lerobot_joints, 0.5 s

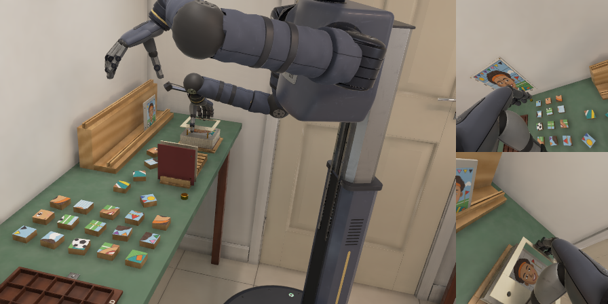R joints -12 23 17 111 -13 -111 92, 295 -511 858, -4 -1 -100, -36 -93 3, 96, tips 16 -21 118, 21 113 120, 4 112 122, -13 112 119, -28 106 101. L joints 99 16 -85 106 64 -94 88, 508 -30 1182, 0 0 -100, -100 0 0, 96, tips 15 12 123, 21 -106 124, 4 -106 125, -13 -107 122, -28 -104 102. Torso joints 794. Base. Camera 466 1025 1470, -17 -89 -42, -98 15 8
{"right_j1.pos": -12.4, "right_j2.pos": 23.5, "right_j3.pos": 17.2, "right_j4.pos": 110.6, "right_j5.pos": -13.1, "right_j6.pos": -111.0, "right_j7.pos": 91.5, "right_grip.pos": 100, "right_thumb_x.pos": 15.7, "right_thumb_y.pos": -20.8, "right_thumb_z.pos": 117.8, "right_index_x.pos": 21.1, "right_index_y.pos": 112.9, "right_index_z.pos": 119.5, "right_middle_x.pos": 4.3, "right_middle_y.pos": 112.1, "right_middle_z.pos": 121.7, "right_ring_x.pos": -12.7, "right_ring_y.pos": 111.8, "right_ring_z.pos": 119.0, "right_little_x.pos": -28.3, "right_little_y.pos": 106.4, "right_little_z.pos": 100.8, "left_j1.pos": 99.4, "left_j2.pos": 15.6, "left_j3.pos": -85.1, "left_j4.pos": 105.7, "left_j5.pos": 63.7, "left_j6.pos": -94.2, "left_j7.pos": 88.0, "left_grip.pos": 100, "left_thumb_x.pos": 15.0, "left_thumb_y.pos": 12.0, "left_thumb_z.pos": 123.1, "left_index_x.pos": 21.1, "left_index_y.pos": -105.6, "left_index_z.pos": 124.2, "left_middle_x.pos": 4.0, "left_middle_y.pos": -106.2, "left_middle_z.pos": 125.3, "left_ring_x.pos": -12.6, "left_ring_y.pos": -106.9, "left_ring_z.pos": 121.5, "left_little_x.pos": -28.2, "left_little_y.pos": -104.4, "left_little_z.pos": 102.2, "t1.pos": 794.1, "forward.pos": 0.0, "left.pos": 0.0, "turn_left.pos": 0.0}

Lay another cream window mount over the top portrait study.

{"right_j1.pos": -13.8, "right_j2.pos": 22.2, "right_j3.pos": 16.3, "right_j4.pos": 109.3, "right_j5.pos": -14.6, "right_j6.pos": -107.2, "right_j7.pos": 93.4, "right_grip.pos": 100, "right_thumb_x.pos": 12.7, "right_thumb_y.pos": -16.8, "right_thumb_z.pos": 118.8, "right_index_x.pos": 21.0, "right_index_y.pos": 107.2, "right_index_z.pos": 122.0, "right_middle_x.pos": 4.3, "right_middle_y.pos": 111.1, "right_middle_z.pos": 121.4, "right_ring_x.pos": -12.6, "right_ring_y.pos": 107.4, "right_ring_z.pos": 120.6, "right_little_x.pos": -28.1, "right_little_y.pos": 107.1, "right_little_z.pos": 100.6, "left_j1.pos": 99.4, "left_j2.pos": 15.6, "left_j3.pos": -85.1, "left_j4.pos": 105.7, "left_j5.pos": 63.6, "left_j6.pos": -94.2, "left_j7.pos": 87.9, "left_grip.pos": 100, "left_thumb_x.pos": 15.0, "left_thumb_y.pos": 12.0, "left_thumb_z.pos": 123.1, "left_index_x.pos": 21.1, "left_index_y.pos": -105.6, "left_index_z.pos": 124.2, "left_middle_x.pos": 4.0, "left_middle_y.pos": -106.2, "left_middle_z.pos": 125.3, "left_ring_x.pos": -12.6, "left_ring_y.pos": -106.9, "left_ring_z.pos": 121.5, "left_little_x.pos": -28.2, "left_little_y.pos": -104.3, "left_little_z.pos": 102.2, "t1.pos": 794.1, "forward.pos": 0.0, "left.pos": -0.1, "turn_left.pos": 0.0}
